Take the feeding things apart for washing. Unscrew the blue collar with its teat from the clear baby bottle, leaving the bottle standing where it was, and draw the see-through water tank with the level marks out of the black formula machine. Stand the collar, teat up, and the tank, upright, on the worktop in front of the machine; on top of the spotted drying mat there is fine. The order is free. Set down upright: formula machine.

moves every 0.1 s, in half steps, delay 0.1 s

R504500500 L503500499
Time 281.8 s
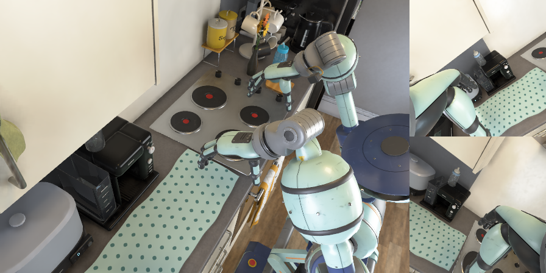C546 R561647430500600501413499550096t515488623i521606624m504606625r487607622e626648464 L527638360497600501587503451096t515512623i521394624m504394625r487393622e583651303

R503496499 L503496499
R503486497e484496502 L503486499e484484517
R503474497e486482503 L505474498e485470515
R505462498e486470503 L505462498e485458515
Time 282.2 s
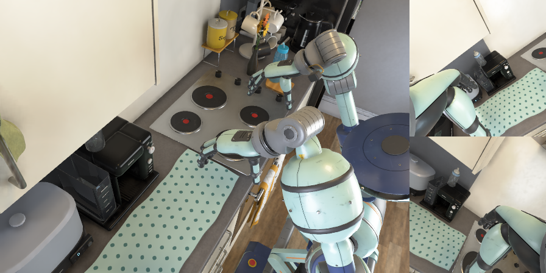C546 R561644430500600501413499550096t515488623i521606624m504606625r487607622e625648464 L527636360497600501587503451096t515512623i521394624m504394625r487393622e583650303

R505454498e486466498 L505452498e484452522
R503446497e485462494 L503446499e485448526
R503450499e484464496 L503450499e483450523
R503456499e485466500 L503456499e483454519
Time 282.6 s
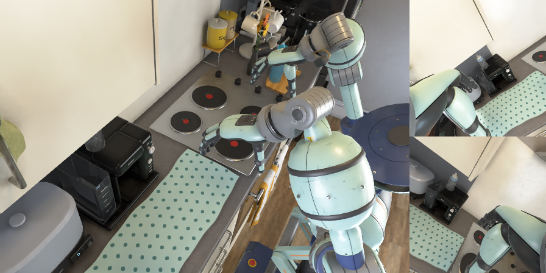C546 R561634430500600501413499550096t515488623i521606624m504606625r487607622e626638463 L527626360497600501587503451096t515512623i521394624m504394625r487393622e583641304

R503460499e486468503 L503458499e482456516
R503458499e486468503 L503458499e482456516
R504458500e484468502 L503458497e482456516
R505462498e485468504 L503462497e483456514
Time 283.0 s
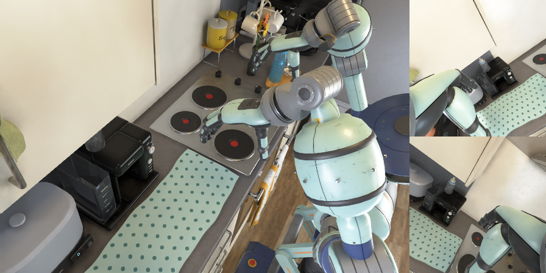C546 R561625430500600501413499550096t515488623i521606624m504606625r487607622e626629463 L527616361497600501587503451096t515512623i521394624m504394625r487393622e583632304

R503460497e484468502 L503460497e484456517
R503460497e484468502 L504458500e483456519
R503460497e484468502 L504458500e481456518
R503458499e483468504 L503460499e481454518
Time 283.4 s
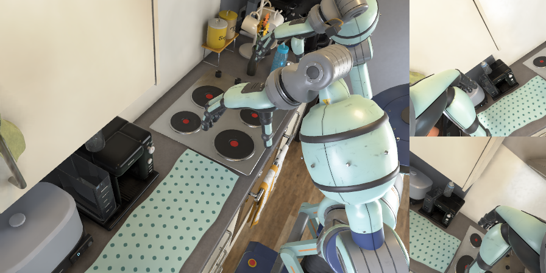C546 R561616430500600501413499550096t515488623i521606624m504606625r487607622e626620463 L527608360497600501587503451096t515512623i521394624m504394625r487393622e583623304

R503460499e483468504 L503460497e482454516
R503464497e483468508 L503462497e483456514
R505472498e483472514 L503472497e482462507
R504484500 L504484500
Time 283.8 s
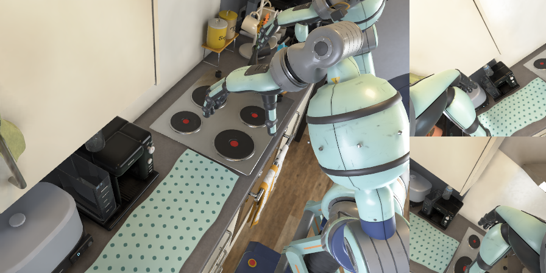C546 R561607430500600501413499550096t515488623i521606624m504606625r487607622e626611463 L527599360497600501587503451096t515512623i521394624m504394625r487393622e583614304

R503496499
hold
hold
hold
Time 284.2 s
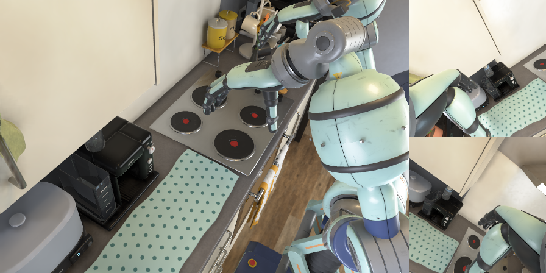C546 R561607430500600501413499550096t515488623i521606624m504606625r487607622e626609464 L527598361497600501587503451096t515512623i521394624m504394625r487393622e583612303

L503498497
L501506498504498500500t500497501i500503501m500503500r500504500
L494520498510496498500t500496501i500505501m500505500r500505500
L484540497519492497500t500495501m500505500r500505500
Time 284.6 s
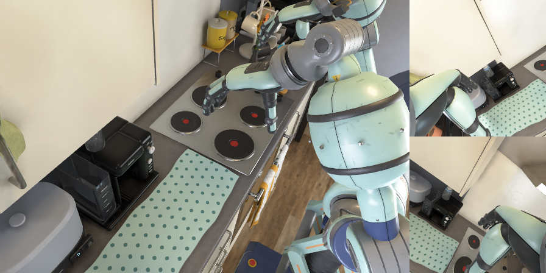C546 R561606431500600501413499550096t515488623i521606624m504606625r487607622e626609464 L526600361497600503587504452096t515511623i521396625m504395625r487395622e583612302

L470564498528488495500t500496501i500504500m500504500r500504500
L462582497535486493500t500490502i500505501r500502500
L457590495541484491500t500499500i500501500
L456590496543482492500m500501500
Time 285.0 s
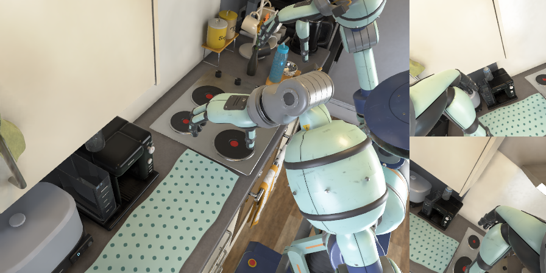C546 R561606430500600501413499550096t515488623i521606624m504606625r487607622e626609464 L519615362500597524592509461087t515503625i521402626m504400625r488400622e579623290

L458590497543482492500
L460590498543484492500
L460592496543484492500
L460594496541482491500
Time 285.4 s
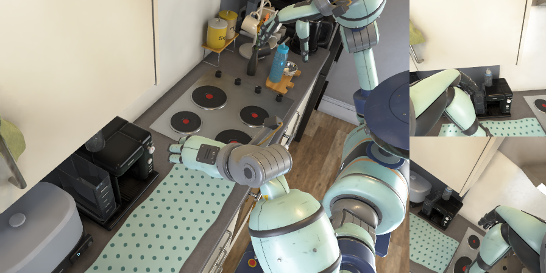C546 R561606430500600501413499550096t515488623i521606624m504606625r487607622e626609464 L509635363501584554596513477090t515506624i521401625m504401625r488400622e571646276

L460596498541482491500
L461598501541484491500
L460596502541484491500
L457596508541482491500e483634523
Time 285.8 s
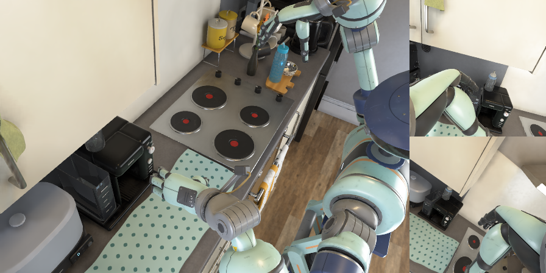C546 R561606430500600501413499550096t515488623i521606624m504606625r487607622e626609464 L499655364497563577599512494090t515506624i521401625m504401625r488400622e561680273

L456594516537480494500
L452586525535478495500
L448574536530476495500
L444564546528474497500e482526527
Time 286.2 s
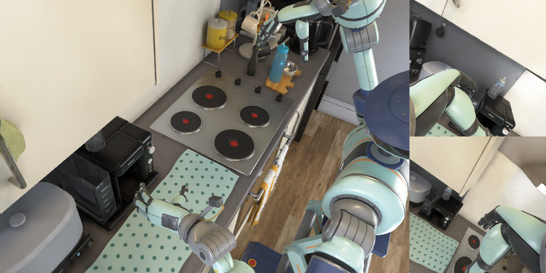C546 R561606430500600501413499550096t515488623i521606624m504606625r487607622e626609464 L487673368486540590599506513090t515506624i521401625m504401625r488400622e560710279

L439552552522472499500
L437538560516470498500e440528570
L437526567509470499500
L439512572506470501500
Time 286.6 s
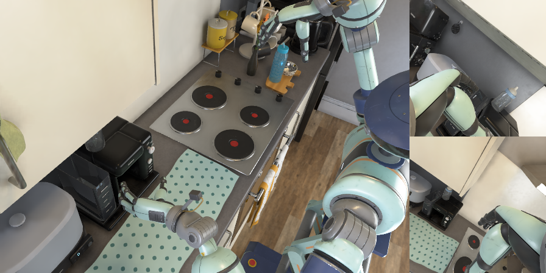C546 R561606430500600501413499550096t515488623i521606624m504606625r487607622e626608464 L473684381467527591594501534090t515506624i521401625m504401625r488400622e556717286

L439502576502470501500
L439496581500470500500
L438496580500470500500
L441498577501472503500
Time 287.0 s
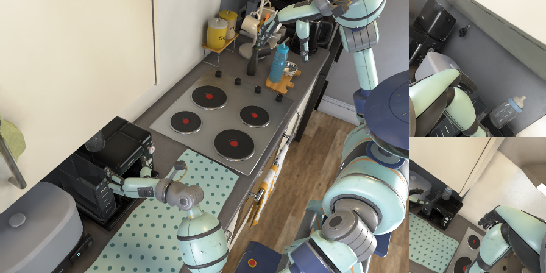C546 R561606430500600501413499550096t515488623i521606624m504606625r487607622e626608464 L458685397449525582585500553090t515506624i521401625m504401625r488400622e542725312

L444498574499474502500e463492632
L455496559500478500500
L468494539500484500500
L484496522500490500500
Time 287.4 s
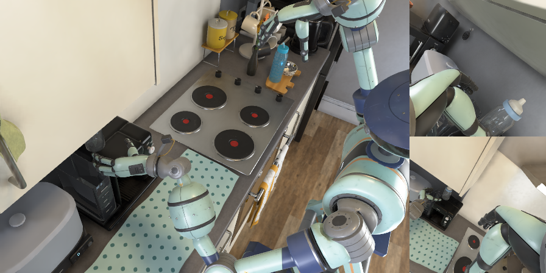C546 R561606431500600501413499550096t515488623i521606624m504606625r487607622e626608464 L446686411435525572574500567090t515506624i521401625m504401625r488400622e535725336

L495496507
hold
L502496496
hold
